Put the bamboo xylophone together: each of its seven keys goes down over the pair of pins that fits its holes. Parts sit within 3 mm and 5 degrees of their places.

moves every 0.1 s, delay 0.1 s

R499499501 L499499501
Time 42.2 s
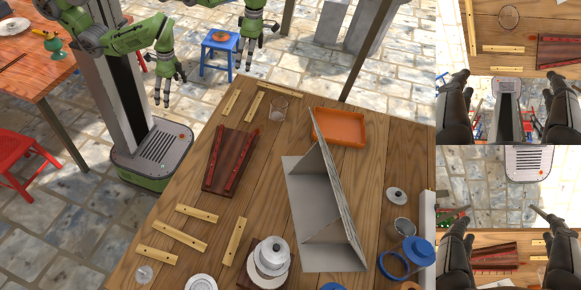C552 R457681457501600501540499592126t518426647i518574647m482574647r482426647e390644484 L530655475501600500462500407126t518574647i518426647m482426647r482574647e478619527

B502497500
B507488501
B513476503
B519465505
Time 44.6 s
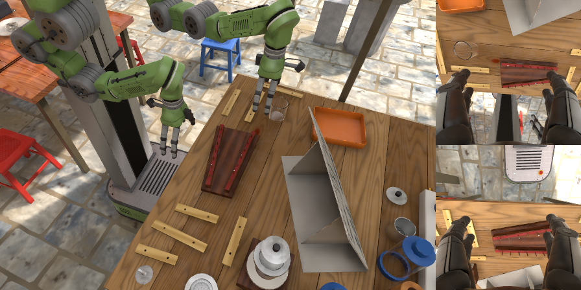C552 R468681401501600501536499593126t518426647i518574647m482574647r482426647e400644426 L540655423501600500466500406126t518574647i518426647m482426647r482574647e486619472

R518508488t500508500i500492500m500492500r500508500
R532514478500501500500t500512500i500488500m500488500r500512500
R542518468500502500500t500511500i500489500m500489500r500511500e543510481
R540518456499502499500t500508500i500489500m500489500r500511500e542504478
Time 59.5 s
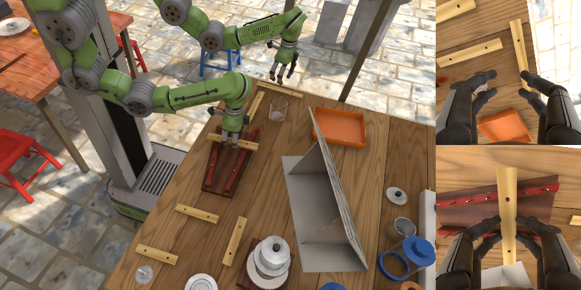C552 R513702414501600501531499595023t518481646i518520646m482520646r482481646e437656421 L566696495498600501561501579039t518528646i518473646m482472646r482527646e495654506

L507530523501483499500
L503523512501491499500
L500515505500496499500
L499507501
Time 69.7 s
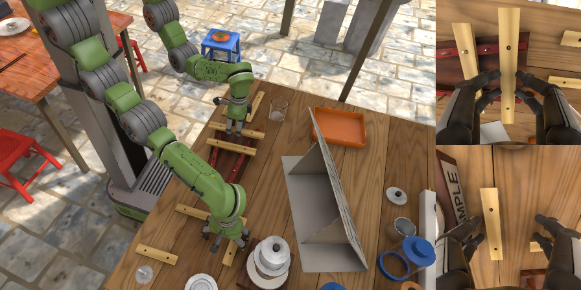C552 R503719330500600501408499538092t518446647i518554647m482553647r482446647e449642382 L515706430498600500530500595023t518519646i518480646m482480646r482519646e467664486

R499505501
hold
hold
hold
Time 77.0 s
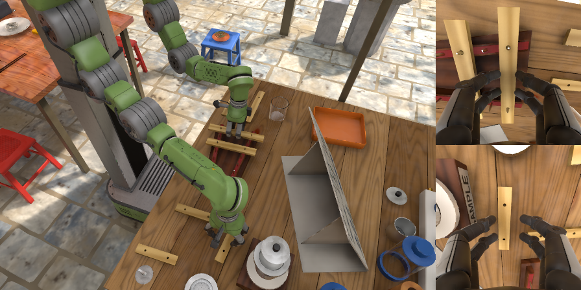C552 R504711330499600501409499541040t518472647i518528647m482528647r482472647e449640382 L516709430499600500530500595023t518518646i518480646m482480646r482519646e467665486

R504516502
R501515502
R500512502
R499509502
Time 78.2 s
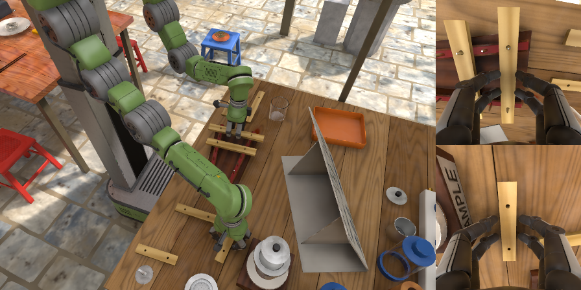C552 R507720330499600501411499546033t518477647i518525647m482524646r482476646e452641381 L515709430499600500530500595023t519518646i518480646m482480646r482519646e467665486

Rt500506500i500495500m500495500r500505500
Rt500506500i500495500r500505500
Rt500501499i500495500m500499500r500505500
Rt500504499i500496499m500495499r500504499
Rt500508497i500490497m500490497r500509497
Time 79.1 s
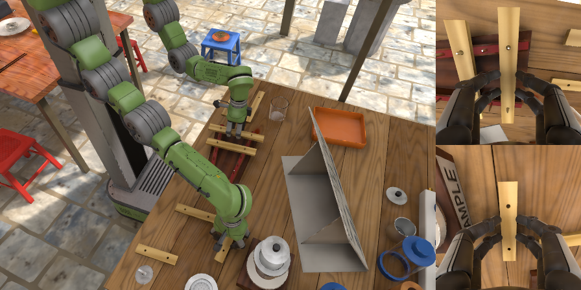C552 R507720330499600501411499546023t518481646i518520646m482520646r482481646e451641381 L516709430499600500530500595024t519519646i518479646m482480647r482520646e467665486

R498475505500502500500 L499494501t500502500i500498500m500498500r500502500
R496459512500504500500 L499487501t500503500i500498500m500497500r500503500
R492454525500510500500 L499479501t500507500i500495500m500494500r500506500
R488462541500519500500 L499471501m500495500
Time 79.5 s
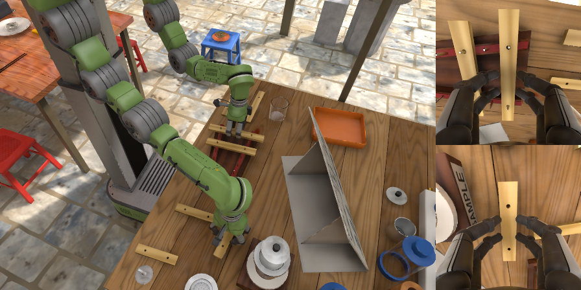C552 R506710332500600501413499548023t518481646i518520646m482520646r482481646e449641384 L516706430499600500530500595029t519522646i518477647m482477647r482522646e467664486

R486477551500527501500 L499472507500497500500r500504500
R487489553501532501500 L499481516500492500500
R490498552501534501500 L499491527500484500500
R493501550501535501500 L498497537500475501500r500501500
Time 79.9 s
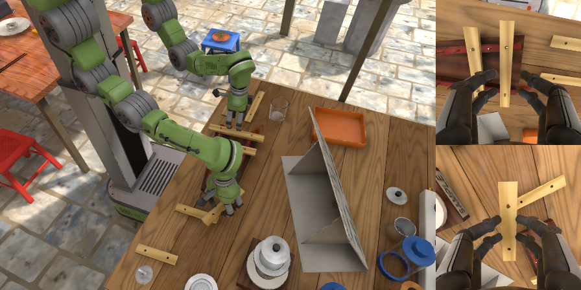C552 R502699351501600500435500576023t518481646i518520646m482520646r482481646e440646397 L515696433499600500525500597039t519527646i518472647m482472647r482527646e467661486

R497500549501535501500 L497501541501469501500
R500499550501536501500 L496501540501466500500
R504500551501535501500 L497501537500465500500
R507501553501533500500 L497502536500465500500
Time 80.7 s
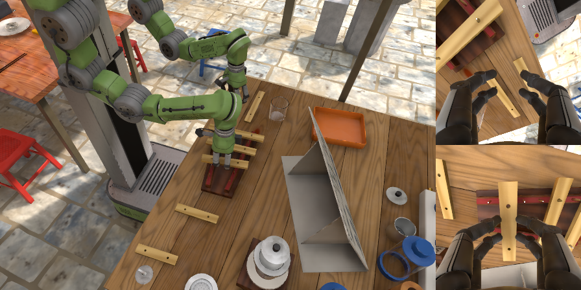C552 R505700392501600500523500597023t518481646i518520646m482520646r482481646e433656415 L515697463498600498435500576039t519528646i518472647m482472647r482528647e456662505

R501505509 L496515538501471500500
R500502503 L497521533501478500500
L498521523501487500500
R499500500 L499517512500494500500
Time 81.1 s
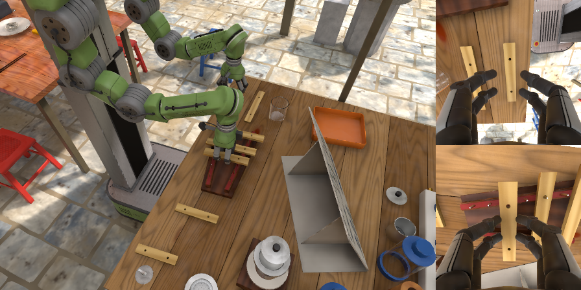C552 R506702397501600501530499595023t518481646i518520646m482520646r482481646e433657416 L514703478499600498410500543039t519528646i518472647m482472647r482528647e450668511

L500510504
L499504501
hold
hold
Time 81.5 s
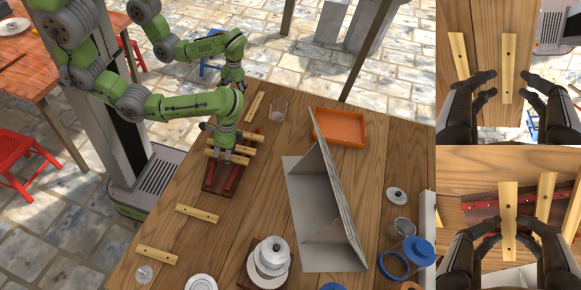C552 R506702397501600501530499595023t518481646i518520646m482520646r482481646e433657416 L515709482499600498407500538039t519528646i518472647m482472647r482528647e448671513

hold
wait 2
R499500500 L500500499
hold
hold
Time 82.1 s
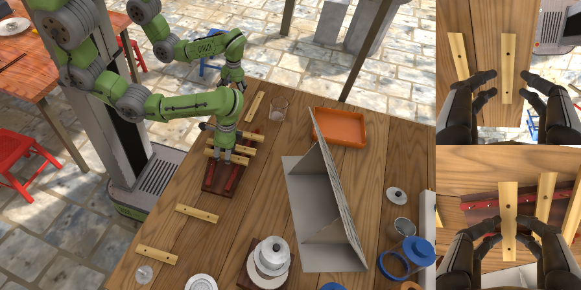C552 R506703397501600501530499595023t518481646i518520646m482520646r482481646e433657416 L515709481499600498407500538039t519528646i518472647m482472647r482528647e448671513

hold
R499499500
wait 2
R499502500500501500500 L499503501
R498505500 L498508502
R498505500 L498514502
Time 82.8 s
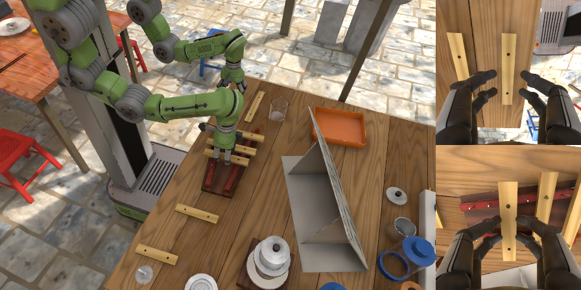C552 R506703397501600501530499595023t518481646i518520646m482520646r482481646e433658416 L514710481499600498407500538039t519528646i518472647m482472647r482528647e448671513

R498504501 L499517502
R499504501 L499517501
R499504500 L499515501
R499504500 L499511500
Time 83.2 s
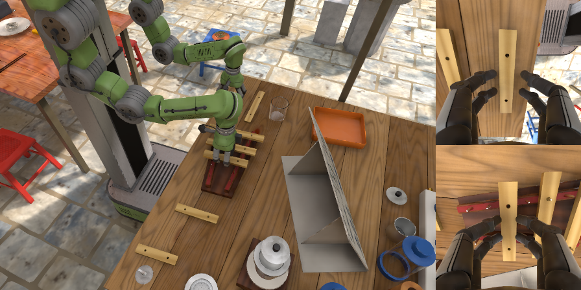C552 R506706397501600501531499595023t518481646i518520646m482520646r482481646e433659416 L514717482499600498407500538039t519528646i518472647m482472647r482528647e446673513

R499504500 L499507500
R499502501
hold
Li500499500
Lm500499500
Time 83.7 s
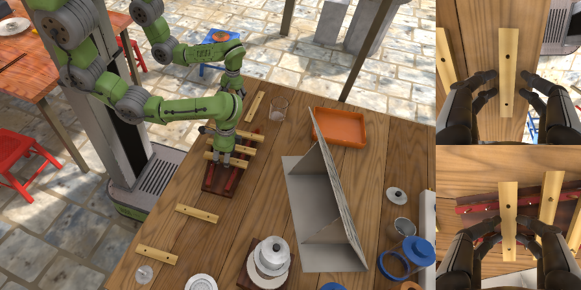C552 R505707397501600501531499595023t518481646i518520646m482520646r482481646e432659416 L515719482500600498407500538039t519528646i518473646m482473646r482528646e446674514

R499500500 Lt500498500i500502500m500502500r500498500
R499502500 Lt500495500i500504500m500504500r500496500
R499505500
R499506501 Lt500496500i500504500m500504500
R499505501 Lt500496500i500504500m500504500r500496500
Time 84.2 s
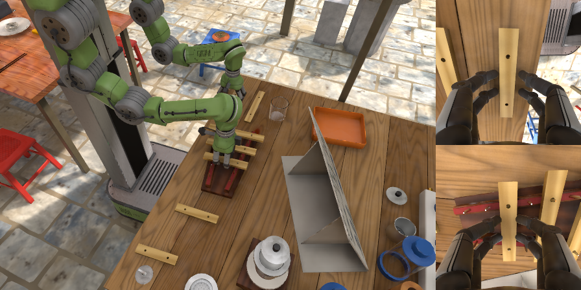C552 R505709397501600501531499595023t518481646i518520646m482520646r482481646e432660416 L515719482500600498407500538032t519523646i518475646m482475646r482526646e446674514

R499503500t500510497i500485495 Lt500496500i500504500m500504500
R499502500 Lt500496500i500504500m500504500r500496500
Lt500496500i500504500m500504500r500496500
Lt500501500i500499500m500504500r500496500
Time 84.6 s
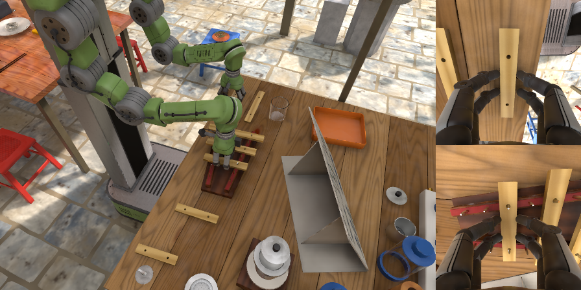C552 R505710397501600501531499595023t518481647i518520646m482520646r482481646e432661416 L515719482500600498407500538026t519520647i518478646m482478646r482523646e446674514

Li500499500m500499500r500496500
Lt500501500m500499500r500496501
L498501501t500497499i500503499m500503499r500498499
L499498501t500493498i500510498m500509498r500492498
L499491500500501500500t500489496i500515495m500515495r500487495
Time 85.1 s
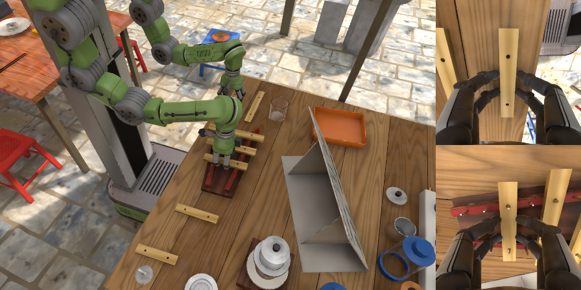C552 R505710397501600501531499595023t518481647i518520646m482520646r482481646e432661416 L514719482499600498407500538026t519520646i518478646m482478646r482520646e446674514

L499482500i500515495m500515495r500486495
L499475500
L500473500t500490497
L500477500
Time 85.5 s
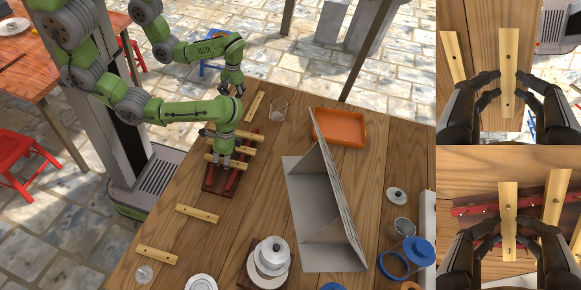C552 R505710397501600501531499595023t518481647i518520646m482520646r482481646e432661416 L514711482500600498408500539023t519519646i518480646m482480646r482519646e447673513

L500483500
L499491500
hold
hold
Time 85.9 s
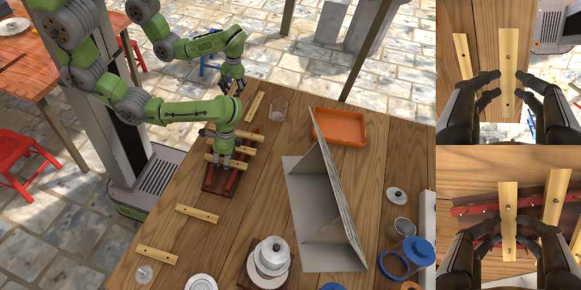C552 R505710397501600501531499595023t518481647i518520646m482520646r482481646e432661416 L514705482499600498408500539023t519519646i518480646m482480646r482519646e448670512

hold
Rt500507497i500489496m500489496r500511496
R499499500t500503499i500496499m500496499r500504499e501501500 L499498500e500495500
R499498500t500499500i500501500m500501500r500499500 L499491500
R499496500t500499500i500501500m500501500r500499500 L499485497500501500500
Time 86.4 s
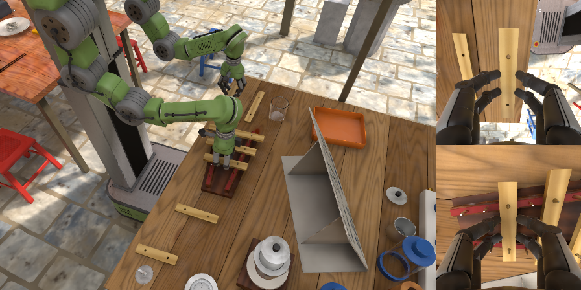C552 R505710397501600501531499595024t518481647i518521646m482521646r482480646e432661416 L514705482499600498408500539023t519519646i518480646m482480646r482519646e448669512

R499490500t500498500i500502500m500502500r500498500 L497483481500507500500
R499483500t500498500i500502500m500502500r500498500 L495483463500515500500
R499475501t500494500i500505500m500505500r500495500 L495488449500523500500
R498470499t500493500i500505500m500505500r500494500 L495494443500530500500
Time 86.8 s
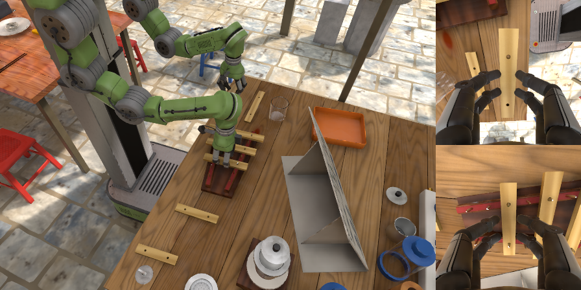C552 R505705397501600501531499595029t518478647i518523646m482523646r482478646e432660416 L513698471499600499415500552023t519519646i518480646m482480646r482519646e451663510

R493475491t500495500 L496497443499533500500
R486486481 L495498446499534500500
R476494466m500501500 L495499448499535500500
R468498455r500499500 L495499448499535500500
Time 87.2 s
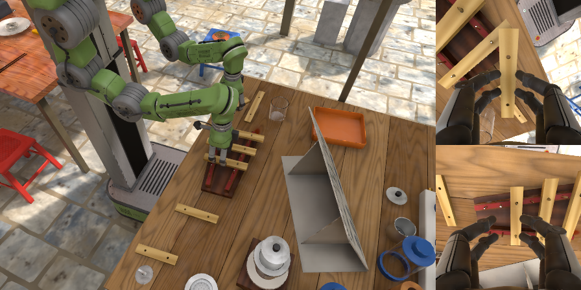C552 R501696392501600501530499595039t518472647i518528646m482527646r482473647e432655415 L510697448498600500449499586023t519519646i518480646m482480646r482519646e458660500

R463499449 L495499448498535500500
R463500448 L495499447498535500500
R463500447 L495500446499533500500
R463500447 L496501446499530500500
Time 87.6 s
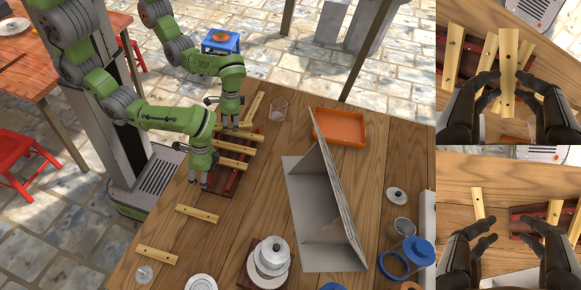C552 R486696370502600502530498595039t518472647i518528646m482528646r482472647e425655411 L508697425498600501498499600023t519519646i518480646m482480646r482519646e464657486

R463500448e494493485 L497504453498523499500
R463501448 L497506462498516499500
R463503448499501501500 L497507477498509500500
R463505448 L499507489498505500500
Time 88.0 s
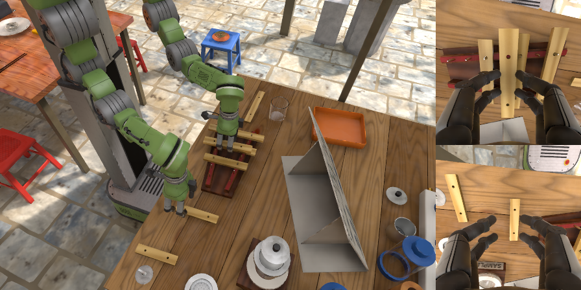C552 R470697347501600502531498595039t518472647i518528646m482528646r482472647e422652405 L506700407498600502528499596023t519519646i518480646m482480646r482519646e467651472

R463509450 L500505497
R465514453
R471519461
R479522472 L500500502
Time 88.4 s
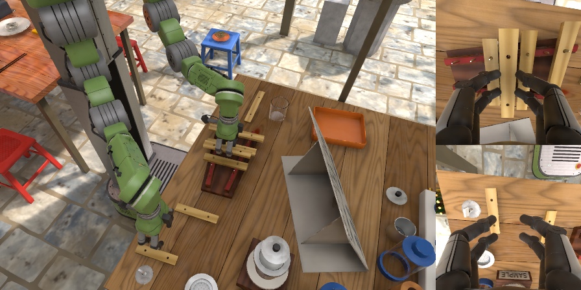C552 R455702326501600502531498595040t518472647i518528646m482528646r482472647e421652394 L506701405498600501530500595023t519519646i518480646m482480646r482519646e468651470

R489520485
R496514495
R499507500
hold
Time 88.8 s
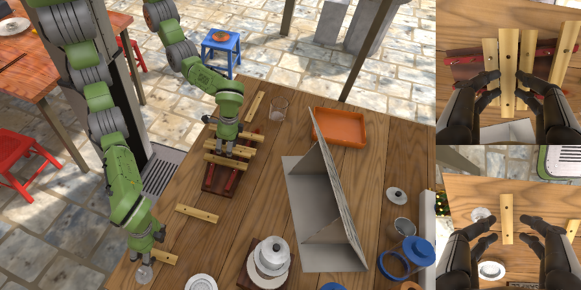C552 R451710320500600502531498595040t518472647i518528646m482528646r482472647e420654390 L506702405498600500530500595023t519519646i518480646m482480646r482519646e468651470

hold
hold
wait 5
R499498502 L500499502
hold
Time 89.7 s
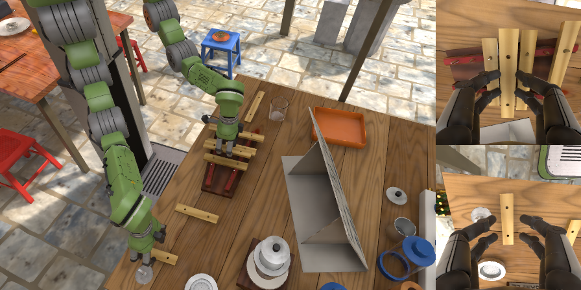C552 R451710320501600501531499595040t518472647i518528646m482528646r482472647e420654390 L506702405498600500530500595023t519519646i518480646m482480646r482519646e468651470

L499499502
hold
hold
R499502501 L501499501
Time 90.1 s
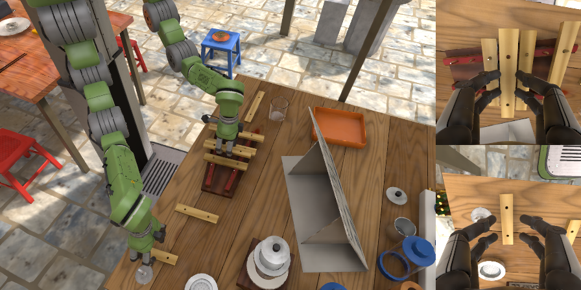C552 R451710320501600501531499595040t518472647i518528646m482528646r482472647e420654390 L506702405498600500530500595023t519519646i518480646m482480646r482519646e468651471

R499505501 L502500500
R499508501 L501502500
R499511502 L500503501
R499513502 L500503501
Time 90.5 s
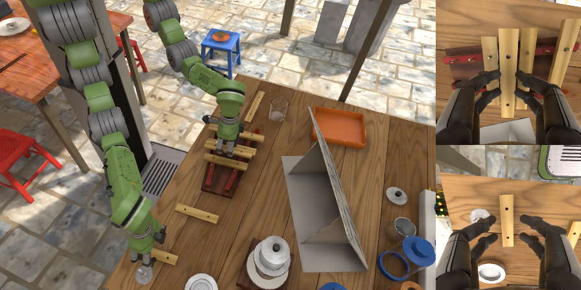C552 R451712320500600501531499595040t518472647i518528646m482528646r482472647e420655390 L507702405498600500530500595023t519519646i518480646m482480646r482519646e468651470

R499514502 L500503501
R500513501 L500504501
R499511501 L499504501
R499508501 L499504502
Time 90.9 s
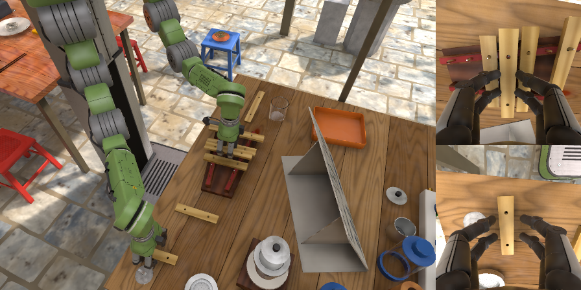C552 R451718321500600501531499595040t518472647i518528646m482528646r482472647e419657391 L507704405498600500530500595023t519519646i518480646m482480646r482519646e468651470

R499505501 L499504502
hold
hold
hold
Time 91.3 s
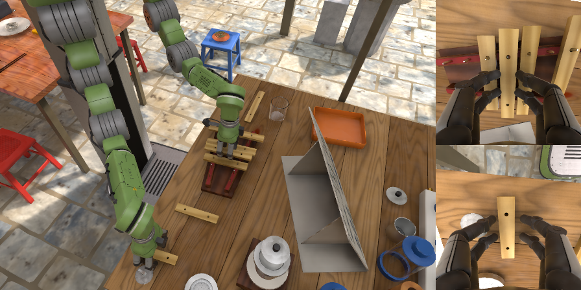C552 R451720320501600501531499595040t518472647i518527646m482528646r482472646e419658391 L507706405498600500530500595023t519519646i518480646m482480646r482519646e468652470

R499502502t500505500i500496501m500496501r500504501 L500500500t500495498i500507498m500507498r500494498
R499501502 L500501500t500499500i500501500m500501500r500499500
Rt500506500r500505500 Lt500501500i500499500m500499500r500501500
Rt500506500i500494500m500494500r500506500 Lt500502500i500498500m500498500r500501500
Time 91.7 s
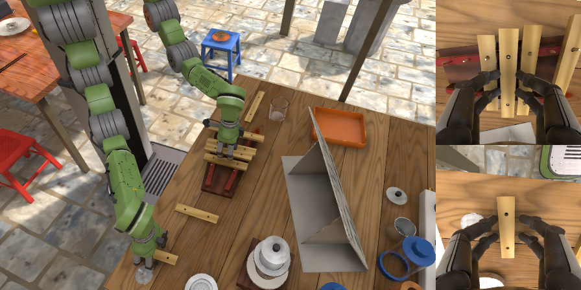C552 R451720320501600501531499595033t518476647i518526647m482526647r482474647e419658391 L507706405498600500530500595025t519519646i518479646m482479646r482520646e468652470

Rt500506500i500494500m500494500r500506500 Lt500502500i500498500m500498500r500502500
Rt500506500i500494500m500494500r500506500 Lt500503500i500497500m500497500r500503500
Rt500501500i500499500m500494500r500506500 Lt500506500i500495500m500495500r500506500
Rt500502499i500497499m500498499r500502499 L499500501t500506500
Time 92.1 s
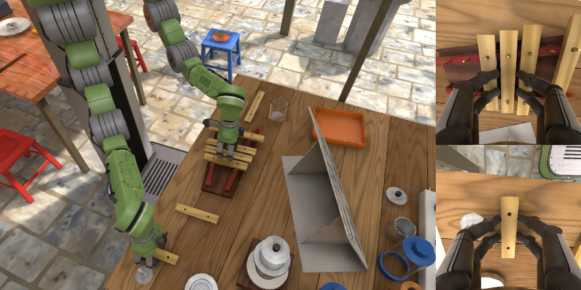C552 R451720321501600501531499595026t518482647i518523647m482521647r482479647e419658391 L507706405498600500530500595030t519522647i518476646m482476646r482523646e468652470

R499502501t500505498i500491497m500492497r500507497 Lr500504500
Rt500510496i500485495m500486495r500512495 Lm500498500
R499500501t500512496i500482494m500483494r500516494
R499497502 Lr500501500
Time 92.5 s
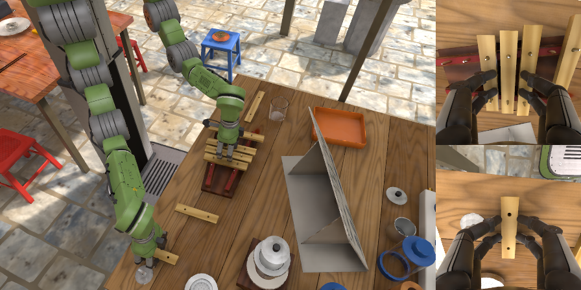C552 R451720321501600501531499595024t518482646i518522646m482520646r482481646e419658391 L507706405498600500530500595039t519528647i518472646m482473646r482527646e468652470

R499490501
R499481501i500484495
R499474502
R499472502
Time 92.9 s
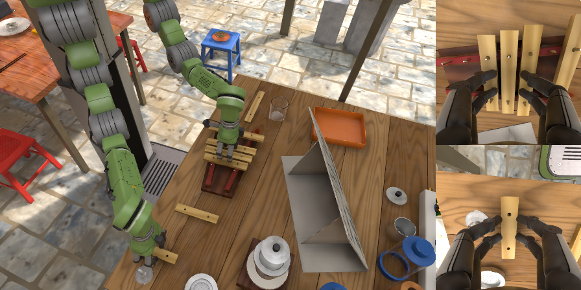C552 R450715321501600501531499595023t518483647i518521646m482520646r482481646e419657391 L507706405498600500530500595039t519528647i518472646m482472646r482528646e468652470

R500476501
R500483501
R500491501
hold
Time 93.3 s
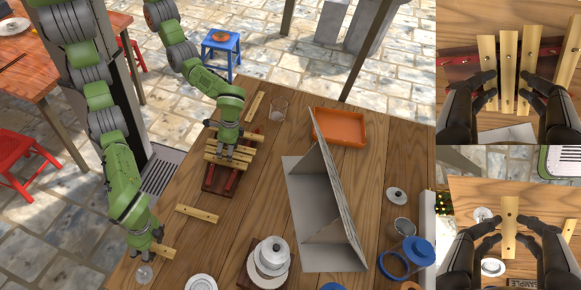C552 R451706321501600501531499595023t518483647i518521647m482520646r482481646e420654390 L507706405498600500530500595039t519528647i518472646m482472646r482528646e468652470

hold
hold
R499490502 L500490502500499499500
R502482505 L501482506500498499500
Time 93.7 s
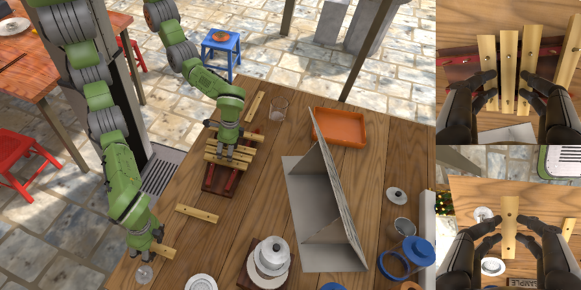C552 R451706321500600501531499595023t518483647i518521647m482520646r482481646e420653390 L507706405498600501530500595039t519528647i518472646m482472646r482528646e468652470

R514481519 L508479521500492500500
R526485535 L515482539500484501500
R535490546500499500500 L521488551500476501500
R539495550500498500500 L523494557500469500500
